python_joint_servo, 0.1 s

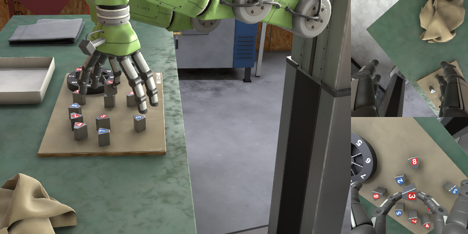R joints -2 -4 43 72 112 154 -4, 480 -197 112, -9 -5 -99, -48 88 0, 126, tips 18 -98 131, 18 104 128, -18 23 148, -18 -23 148. L joints 12 13 84 18 116 153 -127, 564 301 301, 0 0 -100, 64 -77 0, 126, tips 18 74 147, 18 -74 147, -18 -74 147, -18 74 147. Torso joints 842. Base. Camera 737 1212 739, -27 -84 -47, -95 30 1
right.servo_j([-0.026, -0.073, 0.747, 1.248, 1.948, 2.696, -0.071])
right.gripper.move(0.126)
right.move_thumb(0.018, -0.098, 0.131)
right.move_index(0.018, 0.104, 0.128)
right.move_middle(-0.018, 0.023, 0.148)
right.move_ring(-0.018, -0.023, 0.148)
left.servo_j([0.211, 0.221, 1.463, 0.317, 2.022, 2.668, -2.214])
left.gripper.move(0.126)
left.move_thumb(0.018, 0.074, 0.147)
left.move_index(0.018, -0.074, 0.147)
left.move_middle(-0.018, -0.074, 0.147)
left.move_ring(-0.018, 0.074, 0.147)
torso.move(0.842)
base.move(0.000, 0.000, 0.000)

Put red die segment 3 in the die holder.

right.servo_j([0.079, -0.117, 0.836, 1.191, 2.007, 2.562, -0.525])
right.move_index(0.018, 0.104, 0.129)
right.move_middle(-0.018, 0.005, 0.142)
right.move_ring(-0.018, -0.005, 0.142)
left.servo_j([0.210, 0.222, 1.461, 0.319, 2.022, 2.666, -2.212])
